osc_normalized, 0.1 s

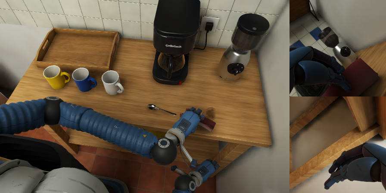R 320 -635 614, 21 -37 -91, 70 -59 40, 15, tips 15 27 144, 23 56 142, 6 56 142, -11 57 138. L 417 -519 929, 55 -34 -77, -68 35 -64, 4, tips 15 -28 144, 24 -47 143, 6 -45 142, -10 -44 138. Camera 29 -385 1667, 53 11 -84, 17 -99 -2

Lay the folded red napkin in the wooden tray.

[0.002, 0.000, -0.002, 0.000, 0.000, 0.000, 0.75, 0.000, 0.000, 0.000, 0.000, 0.000, 0.000, 0.000, 0.000, 0.000, 0.000, 0.000, 0.000, 0.040, -0.003, 0.123, 0.036, 0.082, 0.009, 1.00, 0.000, 0.000, 0.000, 0.000, 0.000, 0.000, 0.000, 0.000, 0.000, 0.000, 0.000, 0.000]
